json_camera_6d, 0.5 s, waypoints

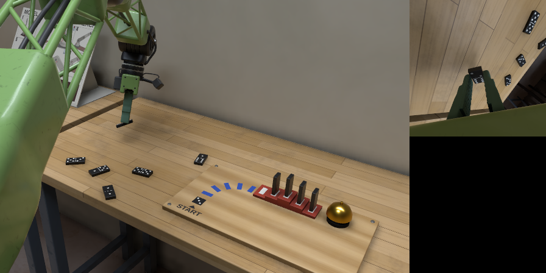R -231 -39 1200, -17 98 13, 15 15 -98, 23. Base. Camera 579, 2 -89 -46
{"arm": {"position": [-0.231, -0.039, 1.200], "rotation": [0.975, 0.148, 0.168, 0.146, 0.152, -0.978], "gripper": 0.023}, "base": [0.000, 0.000, 0.000]}

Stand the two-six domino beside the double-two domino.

{"arm": {"position": [-0.109, -0.011, 1.114], "rotation": [0.949, -0.198, -0.243, -0.242, 0.029, -0.970], "gripper": 0.014}, "base": [0.000, 0.000, 0.000]}
